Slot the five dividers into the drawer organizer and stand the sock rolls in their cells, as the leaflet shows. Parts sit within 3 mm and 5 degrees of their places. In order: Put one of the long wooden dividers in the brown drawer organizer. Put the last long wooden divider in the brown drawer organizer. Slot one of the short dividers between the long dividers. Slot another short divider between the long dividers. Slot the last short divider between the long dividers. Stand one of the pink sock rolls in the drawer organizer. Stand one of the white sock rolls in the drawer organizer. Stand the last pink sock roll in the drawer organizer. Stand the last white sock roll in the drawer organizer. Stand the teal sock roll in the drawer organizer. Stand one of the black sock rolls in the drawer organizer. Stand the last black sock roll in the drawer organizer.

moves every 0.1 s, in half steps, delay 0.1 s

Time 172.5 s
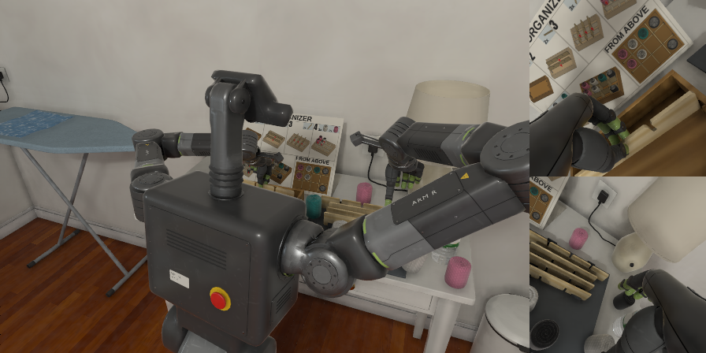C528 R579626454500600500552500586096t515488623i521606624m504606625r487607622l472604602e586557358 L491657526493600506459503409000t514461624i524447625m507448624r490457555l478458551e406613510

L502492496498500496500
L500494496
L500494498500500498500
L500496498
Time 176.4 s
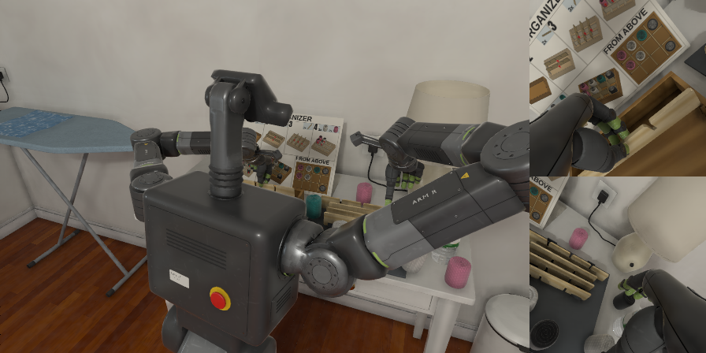C528 R579626454500600500552500586096t515488623i521606624m504606625r487607622l472604602e586557358 L491657526493600504457501410000t515461624i525447625m507448624r490457555l478458551e404612510

L500506498500500502500
L500506498
L500504498
L500504498
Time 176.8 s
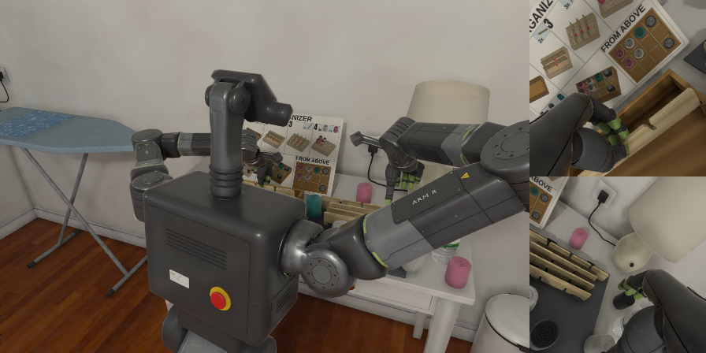C528 R579626454500600500552500586096t515488623i521606624m504606625r487607622l472604602e586557358 L491659526492600504457501410000t515461624i525447625m507448624r490457555l478458551e405613510

L500506498
L500506498
L500506500t503469485i496513494m498518488
hold
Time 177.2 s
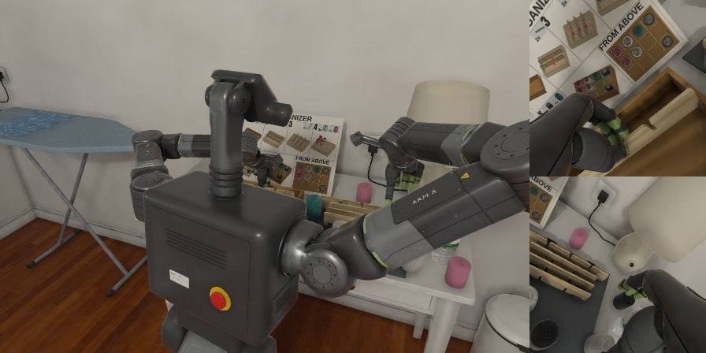C528 R579626454500600500552500586096t515488623i521606624m504606625r487607622l472604602e586557358 L491660526492600504457501410000t515461624i525447625m507448624r490457555l478458551e405614510

L498500498
hold
hold
hold
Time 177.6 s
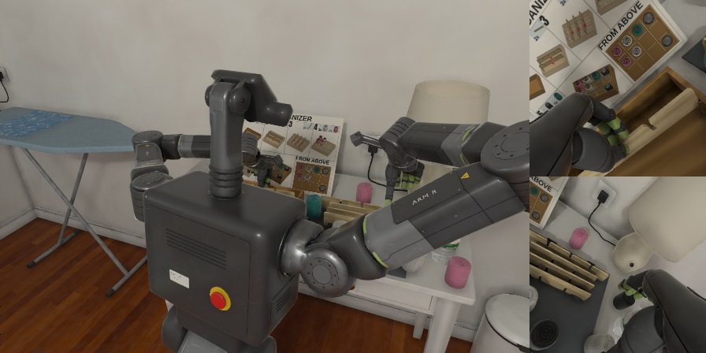C528 R579626454500600500552500586096t515488623i521606624m504606625r487607622l472604602e586557358 L491661526493600504457501410000t515461624i524447625m506448624r490457555l478458551e405614510

L498502498
L500506498
L500510498
L500510500
L498508500
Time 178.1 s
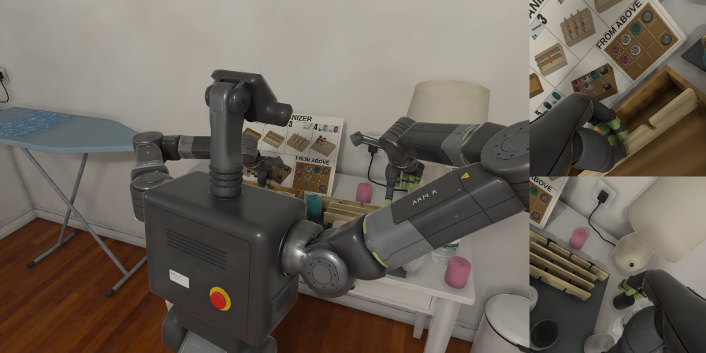C528 R579626454500600500552500586096t515488623i521606624m504606625r487607622l472604602e586557358 L491662526492600504457501410000t515461624i524447625m506448624r490457555l478458551e405615510

L498508498
L498508498
L500508498
L500508498
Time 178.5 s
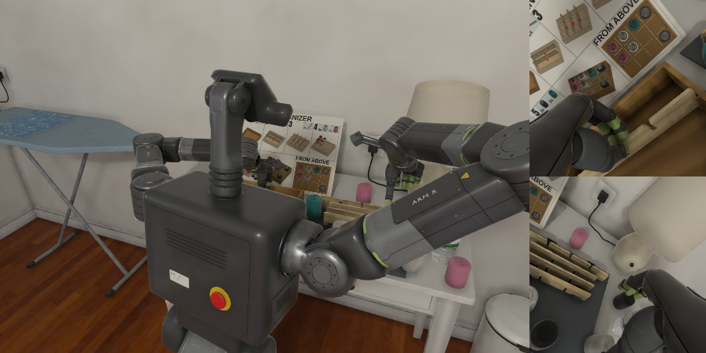C528 R579626454500600500552500586096t515488623i521606624m504606625r487607622l472604602e586557358 L491664526492600504457501410000t515461624i524447625m506448624r490457555l478458551e405616510

L498510498
L498508500
L496508500
L496510498
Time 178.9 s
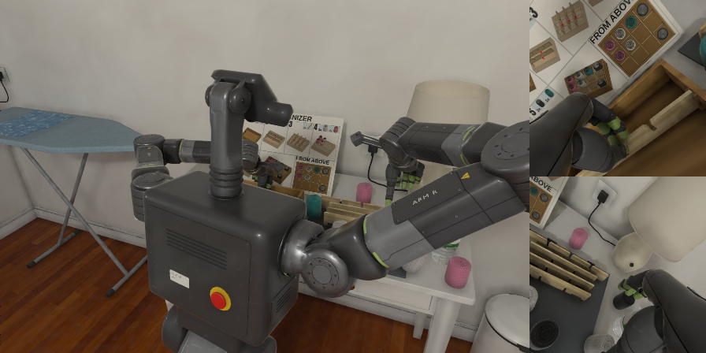C528 R579626454500600500552500586096t515488623i521606624m504606625r487607622l472604602e586557358 L492667526492600504457501410000t515461624i524447625m506448624r490457555l478458551e405617510

L498510498
L498510498
L498510500
hold
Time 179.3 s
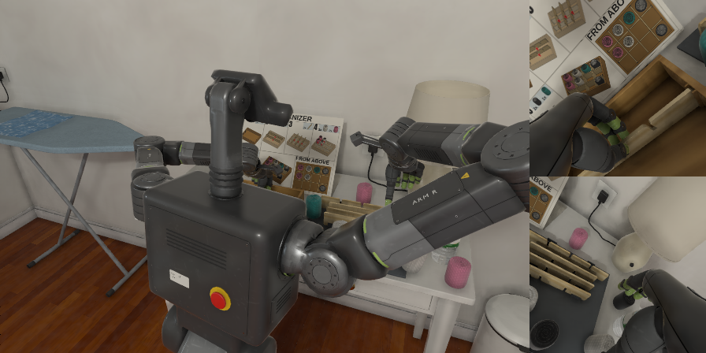C528 R579626454500600500552500586096t515488623i521606624m504606625r487607622l472604602e586557358 L491669526492600504457501410000t515461624i524447625m506448624r490457555l478458551e405618510

L498498498
hold
hold
hold
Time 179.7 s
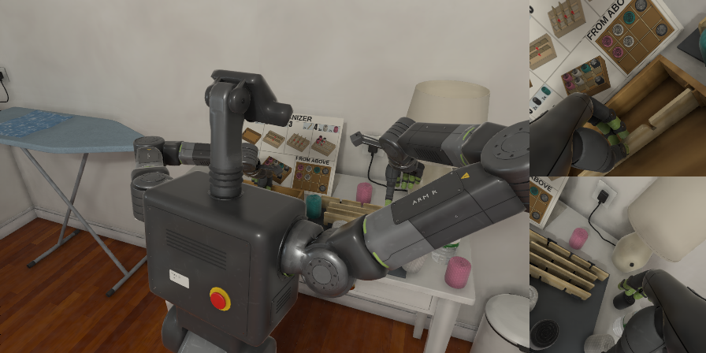C528 R579626454500600500552500586096t515488623i521606624m504606625r487607622l472604602e586557358 L491669526492600504457501410000t515461624i524447625m506448624r490457555l478458551e405618510

L500498498
hold
Lt502479492i497509497m499513493
Lt500495498i499502499m500503498
Lt500501500i500499500m499499500
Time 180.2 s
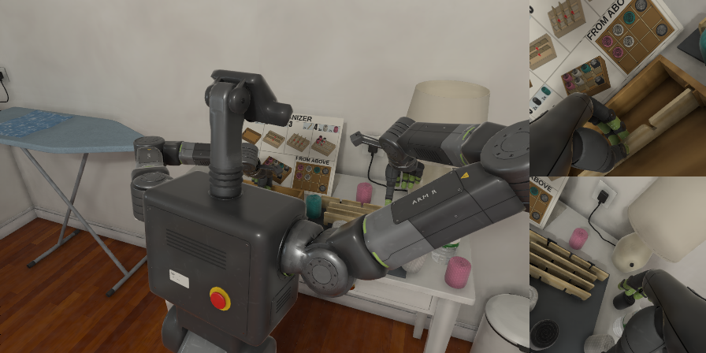C528 R579626454500600500552500586096t515488623i521606624m504606625r487607622l472604602e586557358 L491669526492600504457501410000t515462625i523447625m507448624r490457555l478458551e405618510

Lt500501500i501498500
Lt500501500i501498500m499498500
Lt500502500i500498500m500498500
Lt500506499i500493500m500492500r500501502l500501501
Li500493500m500492500r500504504l501503503
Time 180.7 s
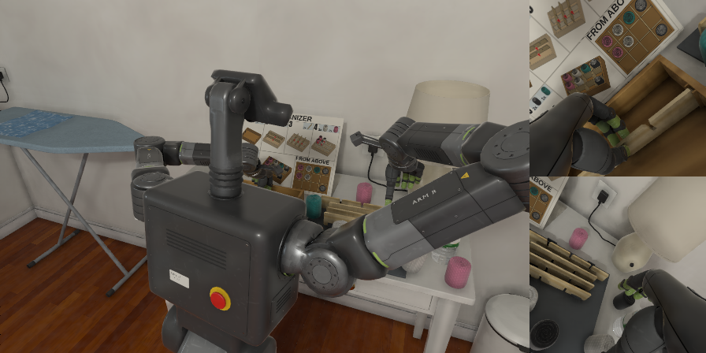C528 R579626454500600500552500586096t515488623i521606624m504606625r487607622l472604602e586557358 L491669526492600504457501410005t515465625i524444625m506445625r490457555l478458551e405618510

Lt500504500r500501505l500501504
Lm501497501r500501503l500501503
Li499499501r500499504l501501505
Lr500500504
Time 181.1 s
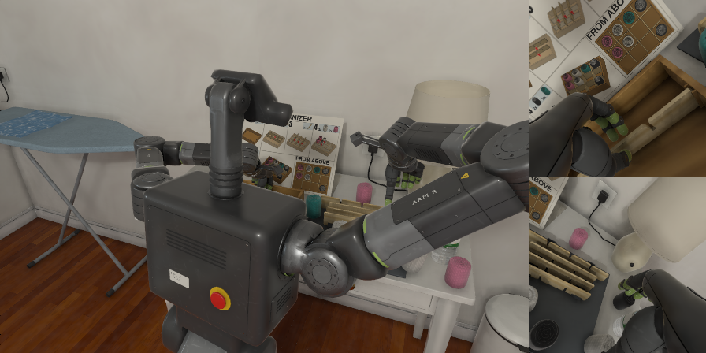C528 R579626454500600500552500586096t515488623i521606624m504606625r487607622l472604602e586557358 L491669526492600504457501410018t515470624i524437625m506437625r490459560l478460555e405618510

Ll501500504
Lr500500502
Ll500500501
L498492498r500501501
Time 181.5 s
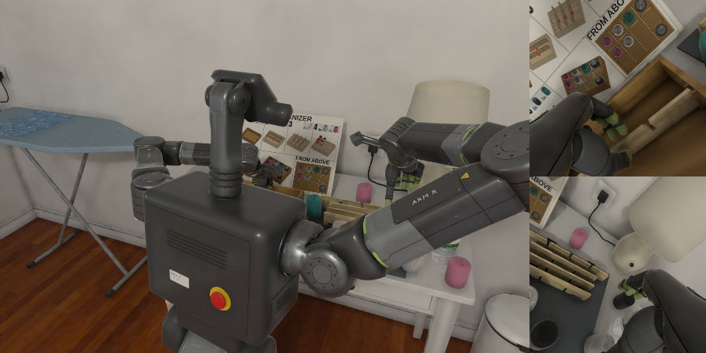C528 R579626454500600500552500586096t515488623i521606624m504606625r487607622l472604602e586557358 L491669526492600504457501410019t515470625i523437626m507437625r490459565l479461560e405618510

L498474498r500501501
L502456498
L508450497
L517454494498498498500
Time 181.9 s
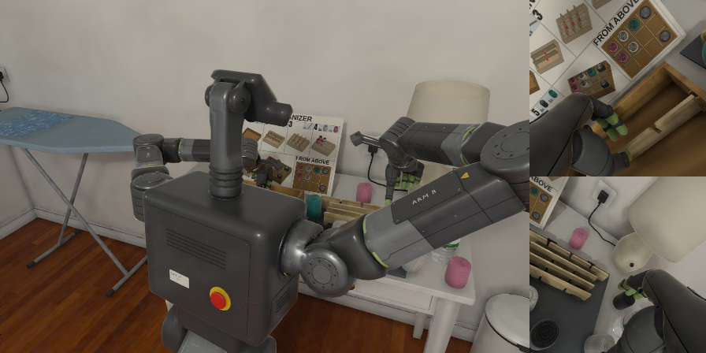C528 R579626454500600500552500586096t515488623i521606624m504606625r487607622l472604602e586557358 L492663526493600504457501410019t515470625i523437626m507437625r490460566l479461560e405616510

L527460491498496496500
L531466491498498496500
L519480494
L506492497
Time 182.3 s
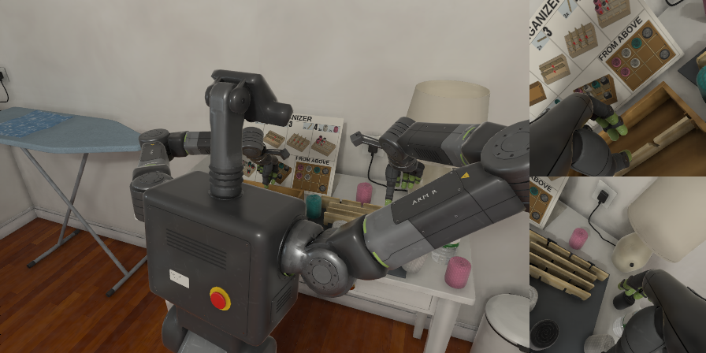C528 R579626454500600500552500586096t515488623i521606624m504606625r487607622l472604602e586557358 L497656525495600503458500409019t515470625i523437626m507437625r490460566l479461560e410613511

hold
hold
hold
R506496495500502500500
R517490488502506498500
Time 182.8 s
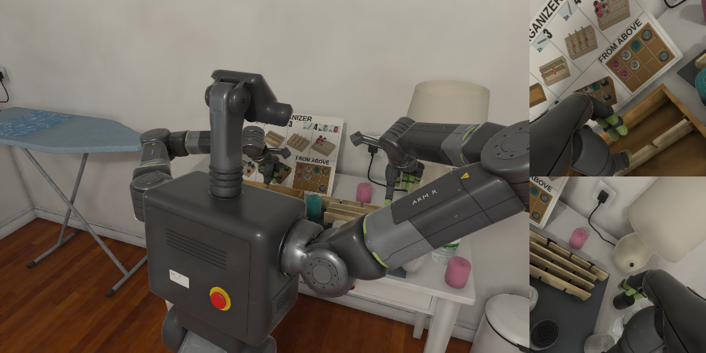C528 R579626454500600500552500586096t515488623i521606624m504606625r487607622l472604602e586557358 L498655525495600503458500409019t515470625i523437626m507437625r490460566l479461560e411613512

R530484479504510496500
R543480469503514494500
R554476460503518494500
R563476451506522495500
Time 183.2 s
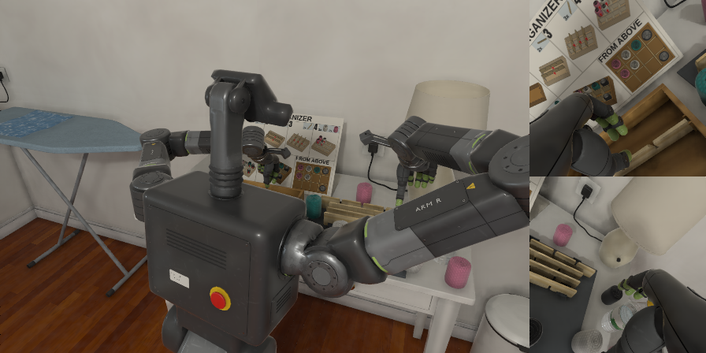C528 R587623449503600502559497581096t515488623i521606624m504606625r487607622l472604602e586559352 L498655525495600503458500409019t515470625i523437626m507437625r490460566l479461560e411613512

R566476445506526495500e508546441
R568480438504526496500
R563488435504526498500e510562445
R559496433504528500500e513574448
